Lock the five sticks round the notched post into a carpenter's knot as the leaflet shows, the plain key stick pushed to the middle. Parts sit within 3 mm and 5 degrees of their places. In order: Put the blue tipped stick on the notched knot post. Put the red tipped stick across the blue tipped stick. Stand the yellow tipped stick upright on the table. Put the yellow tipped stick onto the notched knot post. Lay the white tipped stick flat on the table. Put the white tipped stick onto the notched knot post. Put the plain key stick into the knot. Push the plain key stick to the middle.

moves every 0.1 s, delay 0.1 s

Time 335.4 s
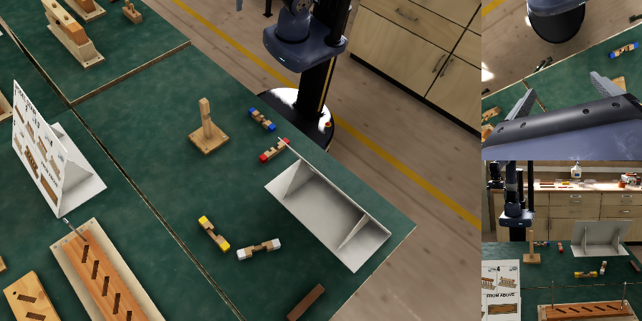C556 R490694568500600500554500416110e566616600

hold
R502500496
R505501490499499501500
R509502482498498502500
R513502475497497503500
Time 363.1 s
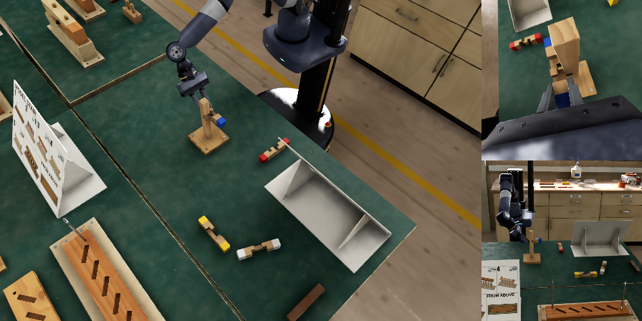C556 R466747477542577451424500435025e498657550

hold
hold
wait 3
R500499501
R499499500
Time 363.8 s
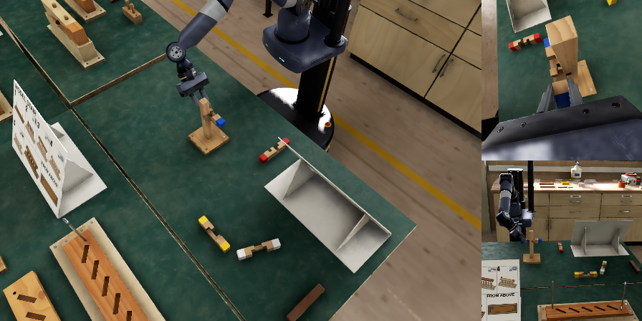C556 R466748477541577451424500436025e498657550

hold
hold
R500499501
R499499500
hold
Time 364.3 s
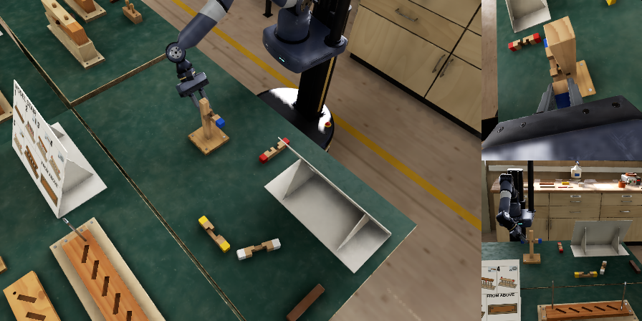C556 R465748476542577451424500435025e498658549

hold
R500499500
R499499500
hold
hold
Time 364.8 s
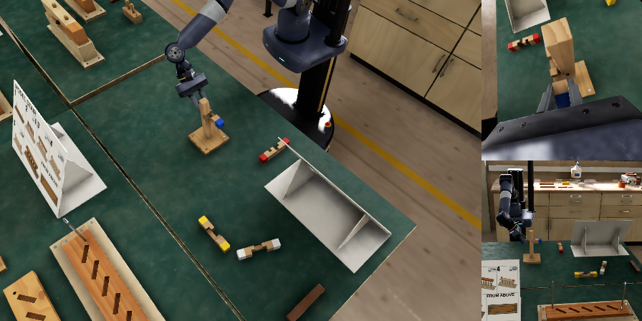C556 R465748476542577451424500435025e498659549

R499499500
hold
hold
hold
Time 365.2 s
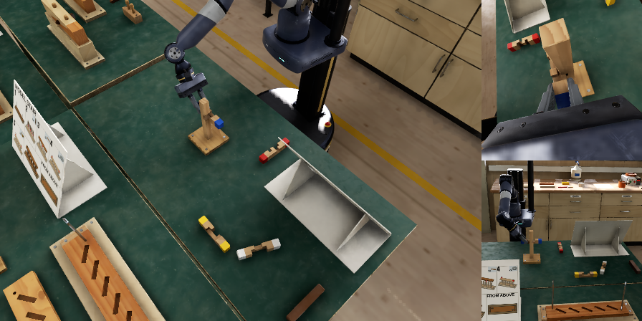C556 R465748475542577451424500435025e497659549

hold
R499499500
R498499499
R498499499
R498499499
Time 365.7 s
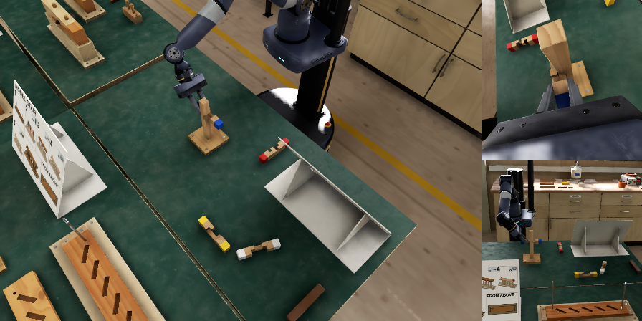C556 R464748475542577451424500435025e497660549

hold
R499499500
hold
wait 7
R499499500500501500523
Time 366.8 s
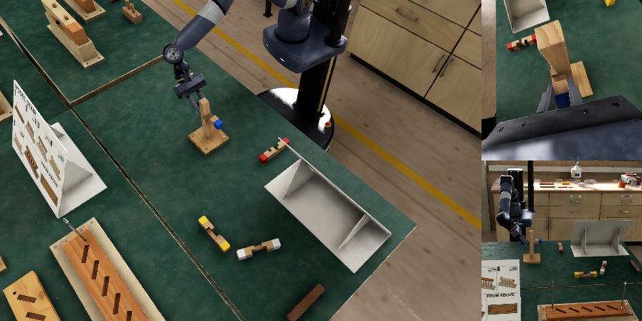C556 R464748475542577452424501435025e497660548

hold
hold
hold
hold
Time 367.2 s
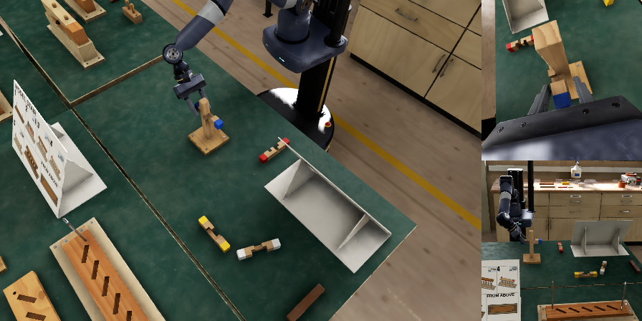C556 R463748474542577451424501435048e497661548

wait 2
R500497502
R498494504
R496490506
R495488507
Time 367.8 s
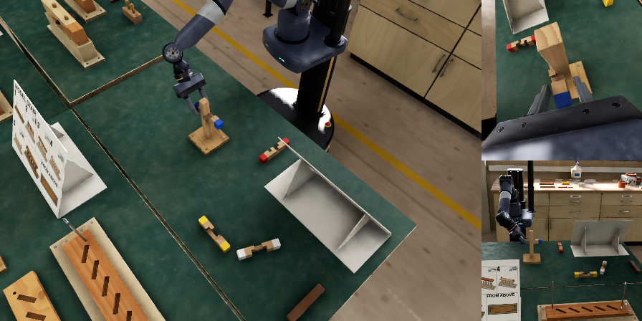C556 R463747475542577451424501436048e497660549

R495486509
R495484510
R498486510
R502489510
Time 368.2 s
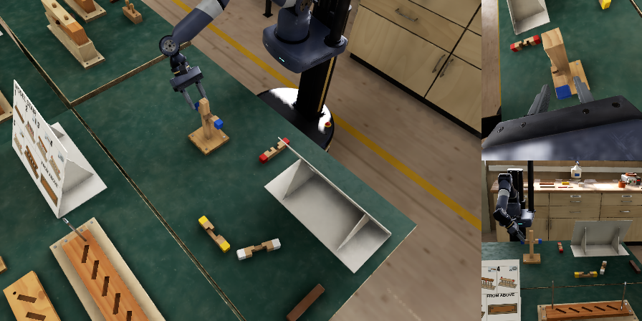C556 R461741478542577451424500436048e497657552

R507492511
R511494511
R514496511
R516498512
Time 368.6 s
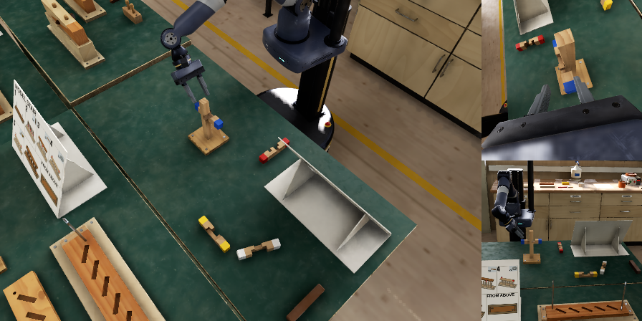C556 R463737483542577451423500436048e499652555

R517498512
R517498512
R516498511
R514498509
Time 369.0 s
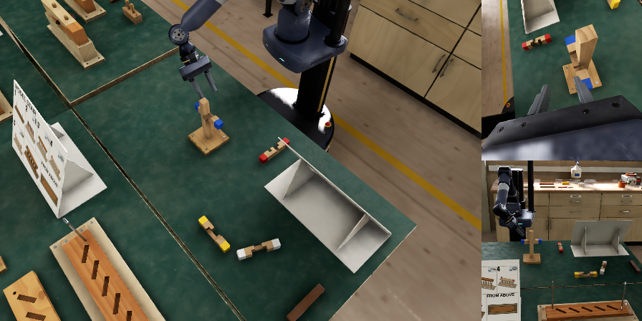C556 R470737487542577451423500436048e503646557

R510498507
R507499505
hold
hold
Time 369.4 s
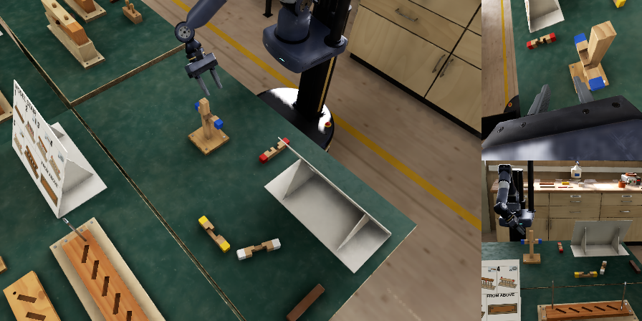C556 R474737490542577451423500436048e506642559

R501499501
hold
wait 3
R500500501e498498499
Re497495498
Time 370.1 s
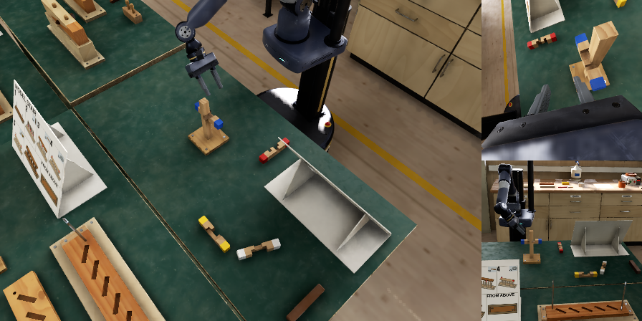C556 R475737490542577451424501436048e506642559

Re496493497
Re495491496
Re494490496
Re493490495
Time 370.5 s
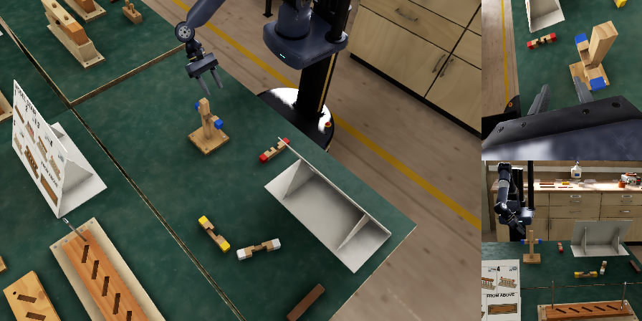C556 R475737490542577451424501436048e504640558

Re494490496
Re494491496
R501499501e495491496
Re496493497
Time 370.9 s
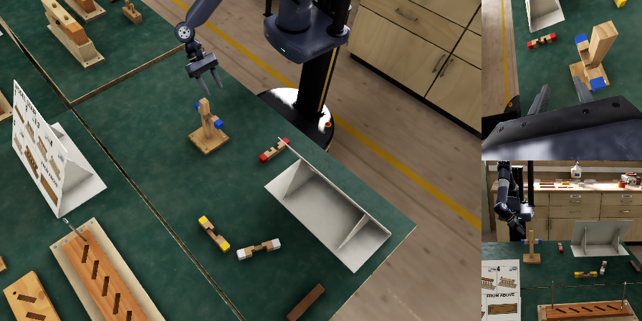C556 R475737490542577451424501436048e502635556

Re497495498
hold
hold
hold
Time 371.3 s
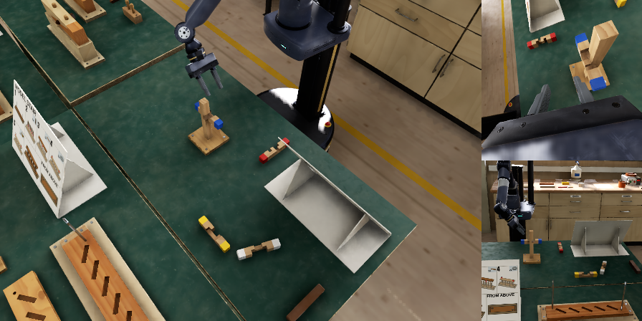C556 R475737490542577451424501436048e500633555

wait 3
R500498502
hold
R500499503 B500501500
B501502500
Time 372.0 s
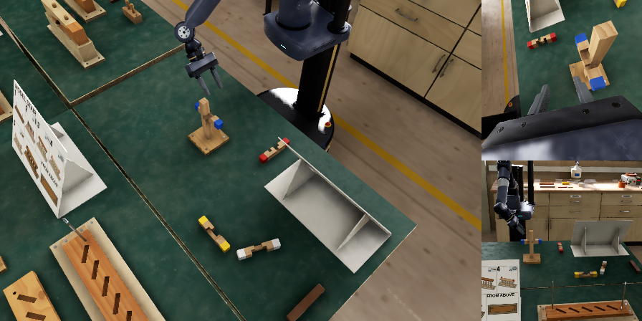C556 R475736490542577451424501436048e500633555

R501499503 B501503500
R500499504 B501503500
R500499505 B501503500
R500499505 B502503500
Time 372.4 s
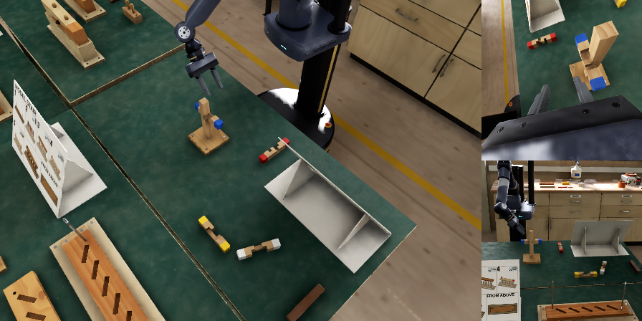C556 R475737490542577451424501436048e500633554

R500499505 B502504500
R499499506 B502505500
R500499507 B502505500
R500499507 B502505500
